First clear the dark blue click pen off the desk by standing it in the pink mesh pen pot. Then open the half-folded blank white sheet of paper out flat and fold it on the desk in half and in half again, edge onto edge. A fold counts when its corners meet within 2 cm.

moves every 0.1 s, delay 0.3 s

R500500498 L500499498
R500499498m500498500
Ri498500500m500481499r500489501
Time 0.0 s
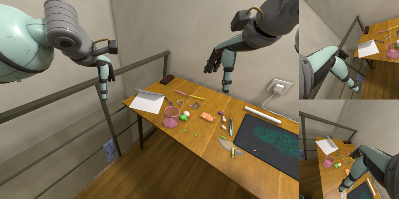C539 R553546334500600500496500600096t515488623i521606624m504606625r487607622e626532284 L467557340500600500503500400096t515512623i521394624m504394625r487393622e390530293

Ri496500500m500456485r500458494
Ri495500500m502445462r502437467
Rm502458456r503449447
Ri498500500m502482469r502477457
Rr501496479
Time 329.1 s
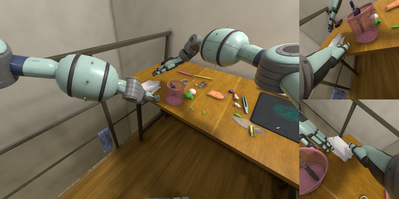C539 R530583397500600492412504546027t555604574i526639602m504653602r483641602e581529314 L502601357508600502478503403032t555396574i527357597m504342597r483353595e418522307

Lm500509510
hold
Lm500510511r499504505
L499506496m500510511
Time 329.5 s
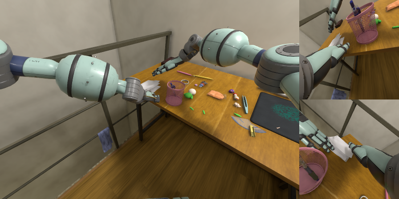C539 R530583397500600492412504546027t555604574i526639602m504653602r483641602e581529314 L502601357508600502478504403031t555396574i527357597m504343598r483354596e418522307

R499500497 Lm500511512
R497502496500499500500 L499507496m500511512
R494505494500498501500 L499508496m499512513
R490508492501497501500 L499509496r499504504
R487511492501496501500 Lm500513513
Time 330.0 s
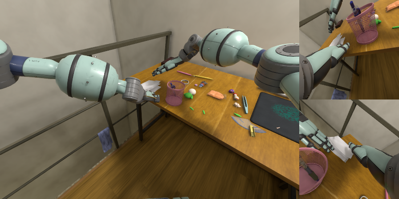C539 R529584397500600492411504546027t555604574i526639602m504653602r483641602e581529314 L502601357508600503478504403031t555396574i527357597m504344599r482355597e418522307

R486512492501495500500 Lm500513514
R488513493500496500500 Lm500514514r500503504
R492512494 Lm500514514
R497511496500499501500 Lm500515514
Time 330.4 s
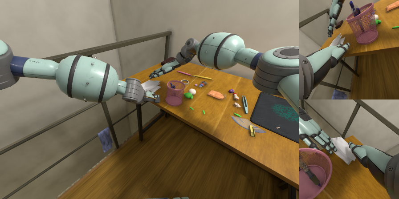C538 R524588395499600493409502541027t555604574i526639602m504653602r483641602e581532315 L502601357508600504478505403031t555396574i527357597m504345599r482355597e418523307

R500510497 Lm500515515
R501509497
R501508497 Lm500515515
R501507498
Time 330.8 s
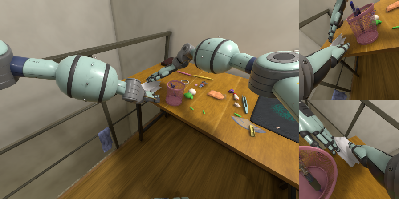C538 R522593394499600493408502539027t555604574i526639602m504653602r483641602e580534315 L502601358508600504478506403030t555396574i527357597m504345600r482356598e418523307

R500507498 Lm500516515
R500506498
R500506497 Lr500502502
R501506497 Lm499517515
